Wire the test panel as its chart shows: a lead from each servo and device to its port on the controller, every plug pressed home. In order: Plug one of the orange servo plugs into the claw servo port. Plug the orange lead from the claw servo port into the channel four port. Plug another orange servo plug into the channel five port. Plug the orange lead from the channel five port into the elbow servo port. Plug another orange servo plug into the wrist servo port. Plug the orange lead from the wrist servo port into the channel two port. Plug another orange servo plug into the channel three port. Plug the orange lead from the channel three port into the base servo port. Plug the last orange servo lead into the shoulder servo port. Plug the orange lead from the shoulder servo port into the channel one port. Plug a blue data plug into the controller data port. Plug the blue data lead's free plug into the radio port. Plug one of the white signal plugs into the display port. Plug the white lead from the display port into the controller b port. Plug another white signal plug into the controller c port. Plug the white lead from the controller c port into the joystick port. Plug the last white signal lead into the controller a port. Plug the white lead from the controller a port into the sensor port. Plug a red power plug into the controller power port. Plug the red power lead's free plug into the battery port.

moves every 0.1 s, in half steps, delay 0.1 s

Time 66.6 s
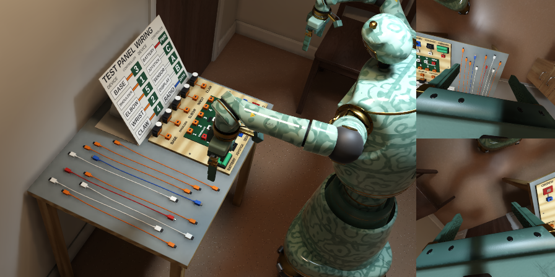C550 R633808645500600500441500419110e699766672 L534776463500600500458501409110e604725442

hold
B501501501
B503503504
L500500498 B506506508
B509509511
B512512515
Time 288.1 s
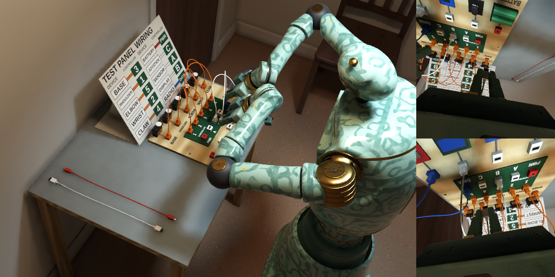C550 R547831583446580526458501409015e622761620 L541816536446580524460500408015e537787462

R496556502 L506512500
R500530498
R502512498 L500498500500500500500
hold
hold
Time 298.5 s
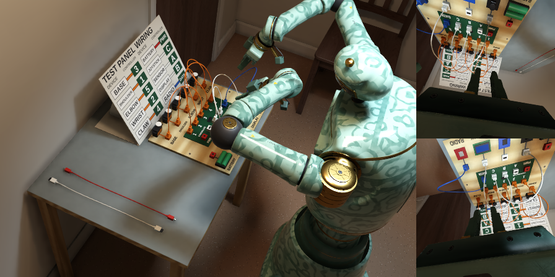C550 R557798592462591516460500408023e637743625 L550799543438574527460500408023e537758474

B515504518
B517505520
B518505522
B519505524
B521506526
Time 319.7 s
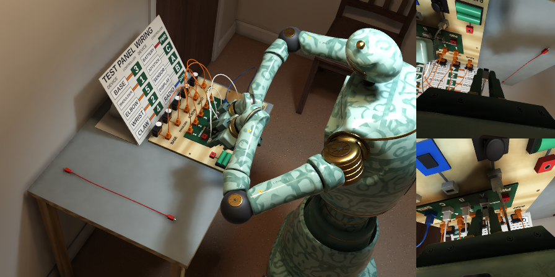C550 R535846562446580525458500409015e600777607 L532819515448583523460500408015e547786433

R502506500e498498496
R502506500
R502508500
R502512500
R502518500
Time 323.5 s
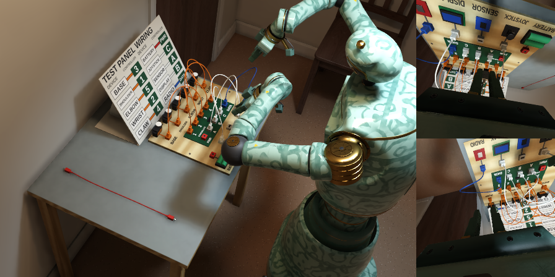C550 R570799608462591517458500409023e648750643 L556826562448583522460499408015e549790487

R504496510 L494588518
L492580506
L494558500
L496534498
L498516498
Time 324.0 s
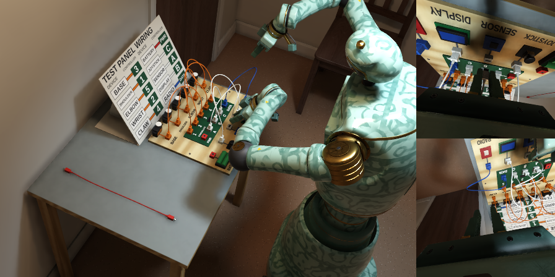C550 R572799611463591517458500409023e651751644 L555845567448582523460500408015e555800488

L500506498
hold
hold
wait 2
R500498498 L500498498
hold
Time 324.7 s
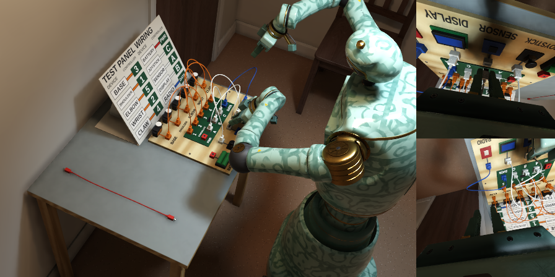C550 R572799611463591517458500409023e651750644 L555848567448582523460500409015e555801488

hold
hold
L500510498
L500518496
L500516498
L500510500
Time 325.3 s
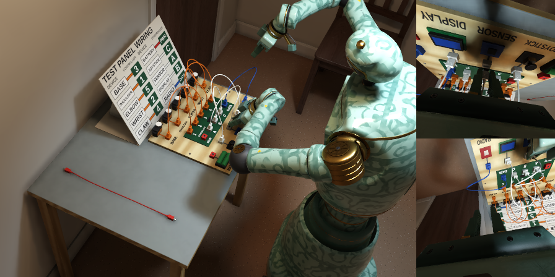C550 R571798611463591517458500409023e651750644 L555850567448582523460500408015e556802487

L502508498
L502508498
L502512498
L502516498
L502520496
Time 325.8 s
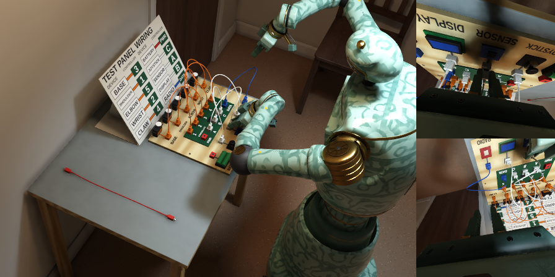C550 R572798611463591517458500409023e651750644 L555851567447582524460500409015e556803487

L502520496
hold
hold
hold
L500506498
L500502498496500496510
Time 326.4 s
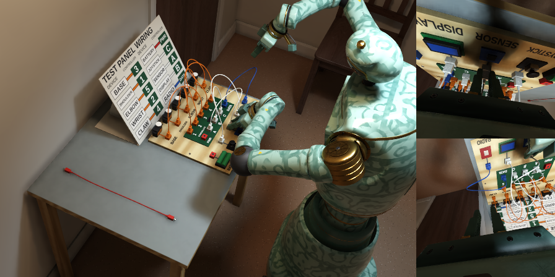C550 R572798611463591517458500409023e651750644 L555853567447581524460501408015e557804487

L500500500498500496508
L500500500
hold
L502496498
L508488496
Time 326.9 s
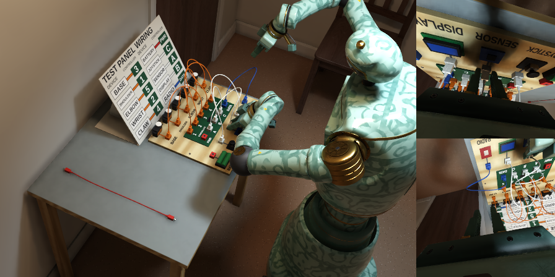C550 R571798611463591517458500409023e651750644 L555853567449583523460501409023e556804487

L514474494500500502500e494490504
L520448490e492482506
L524422488500500504500e490478508
L522398490502500506500e488466514
L518384494504500508500e484452520
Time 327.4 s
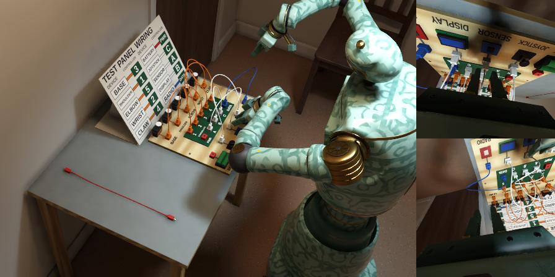C550 R571798611463591517458500409023e651750644 L559842565447582524459500409023e555800488

L512378496504500508500e478430526
L510380496504502508500e468386528
L508382496502502510500e468346524
L508390494502500508500e482338516
L508418496502500506500e496382508
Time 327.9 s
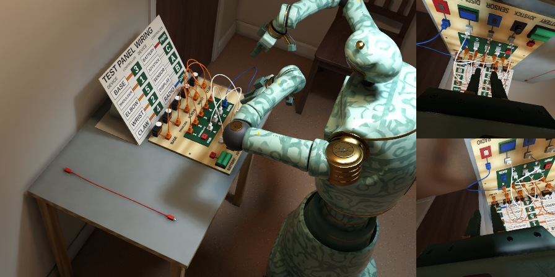C550 R571799611463591517458500409023e651751644 L562811564442576528458500409023e548776493

L506446498e502434504
L502474498
hold
hold
hold
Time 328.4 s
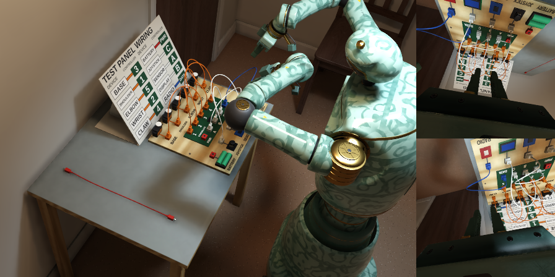C550 R571798611463591517458500409023e651750644 L563799563440575528457500410023e547759494

hold
B501501501
B504502503
B506503505
L498500500 B508505507
B510506509
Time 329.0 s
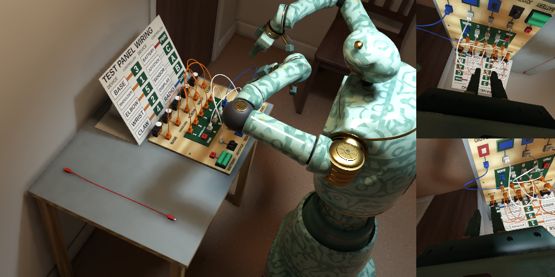C550 R568799610462591517459500409023e648750644 L560799562439575528458500409023e546759493

B512507510
B513508512
B515509513
B517510514
B519511516
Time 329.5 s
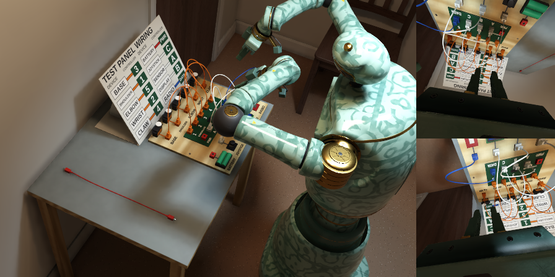C550 R556798605462591515463500407023e635750642 L550798556438575525462500407023e539759487

B520512518
B521513518
B522513519
B523514520
R500500500 B523515520
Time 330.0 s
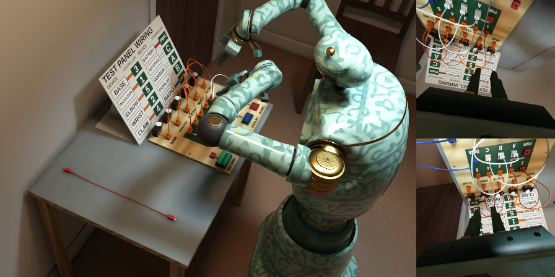C550 R536798595461591512469500405023e613750638 L533799547437575521469500405023e527759477

B524515521
B525515522
B526515522
B526515522
B525515522
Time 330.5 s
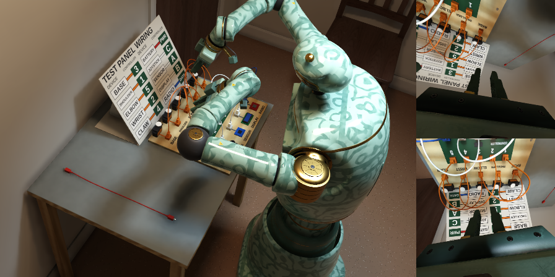C550 R514799583460591509477500403023e587750631 L515799534435575516476500403023e515759464

B525516522
B525516521
B524515521
B524514521
B523514520
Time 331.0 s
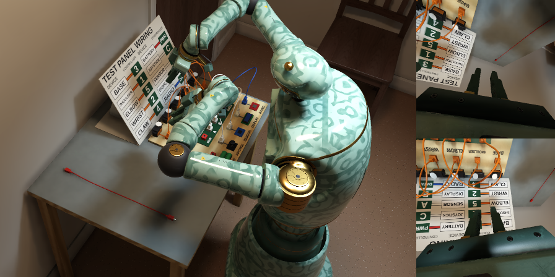C550 R492799568459591506485500401023e562750622 L497799519434575511484500401023e503759450

B522513519
B521512518
B520512517
B518511515
B517510514
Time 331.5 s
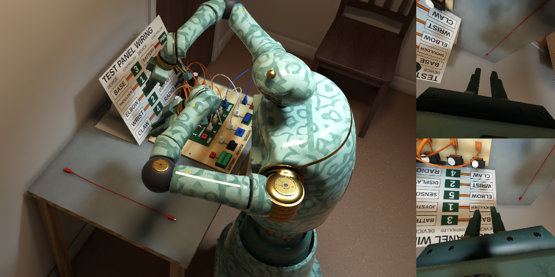C550 R475799554459591503492500400023e540750613 L483799506434575506491500400023e494759437

B515509513
B513508512
B512507510
B510506508
B508505507
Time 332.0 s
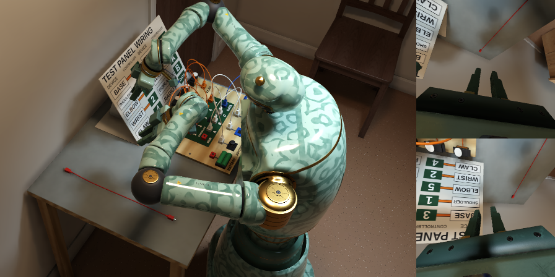C550 R465798545459591502496500400023e526750606 L475799497433575503495500400023e488759428

B505503505
B503502503
hold
hold
hold
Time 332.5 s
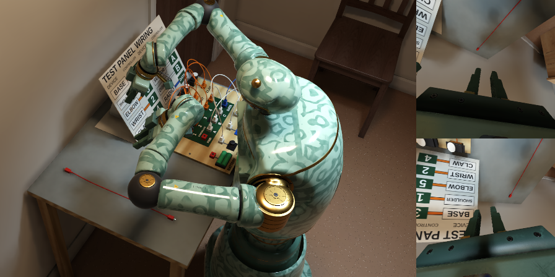C550 R462799542459591501497500400023e522750604 L473799495433575502497500400023e486759425

R508504488500502494496 L492504490492510502496
R516512470500504488500 L478510478482524502500
R529522444498508476500 L457520457466542503500
R539530425496512468500 L441528443452558507500
R547536413497514462500 L429532433444568511500
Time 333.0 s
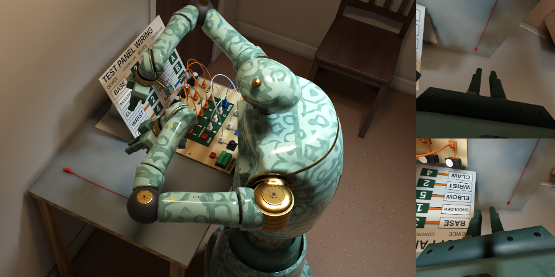C550 R466802534471596502493500400019e517749599 L466802489433574505474482405019e486766418

R551538407497514458500 L425536427440572513500
R553540405495514458500 L423536425436574513500
R553540405493514458500 L423536427434574515500
R551540409491514460500 L427534435436574517500
R551540409489514460500 L431536445436574519500
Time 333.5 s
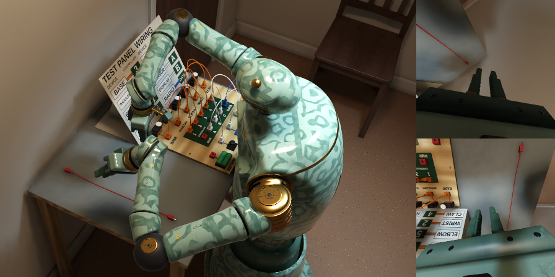C550 R479813509508600499480501402019e501747579 L446812470429570511432437463019e492780394

R551540409489514460500 L437536461436574519500
R549538413489512462500 L444534475436572521500
R547536415487512464500 L448532485434570523500
R547536415485514464500 L450534487434570523500
R545540417485514466500 L452536491436568525500
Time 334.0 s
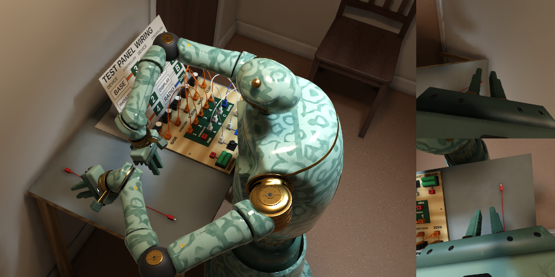C550 R492823485542590487468501405019e492757562 L429822462427565520450428549019e496778384

R545546421485512466500 L452536491434568527500
R539558435485510466500 L456534499434568529500
R531572454486508470500 L458532507436566529500
R524584470486504474500 L464532515438562529500
R518586482488502476500e528604478 L468530520442558529500
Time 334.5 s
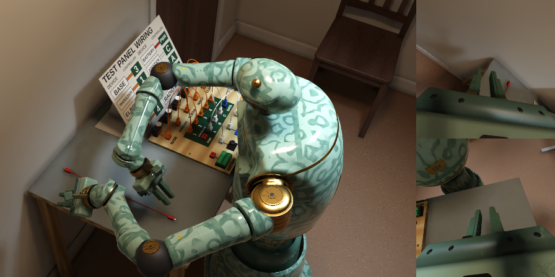C550 R502838468565570472460501408019e490778550 L417832461425560529512469594019e494774386

R512570494492502482500e528586484 L478520518458542521500
R508548498494500490500e522560490 L486512512472528516500
R502522500 L494504506486514508500
R502508500498500500500
hold
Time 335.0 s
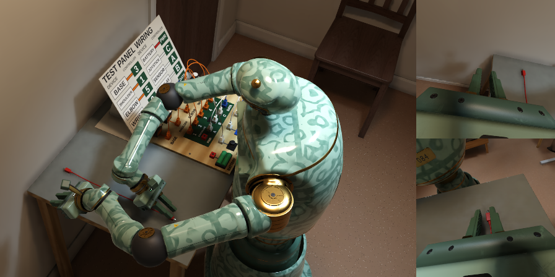C550 R504851466573560468460500408019e496796545 L412836464426558534542500591019e491772393

hold
R496502498500504500500
R492504496
R494506498500504500500
R498506500
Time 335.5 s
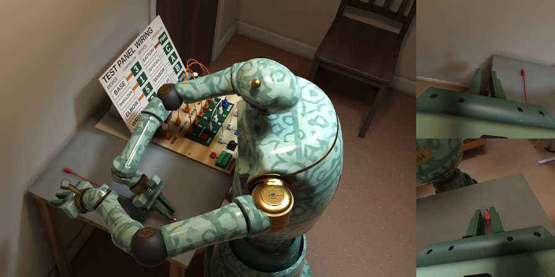C550 R503852466573560466458500409019e496797545 L412836464426558534542500591019e491771393

R502510500
R502512500
R502512500
R502512500
R502510500
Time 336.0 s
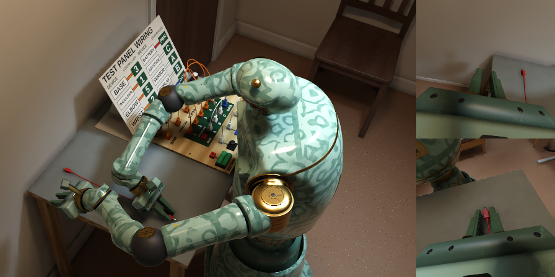C550 R503855466572560466457500410019e497798544 L412836464426558534542500591019e491771393

R500508500
hold
hold
hold
R500502502502500502481
hold
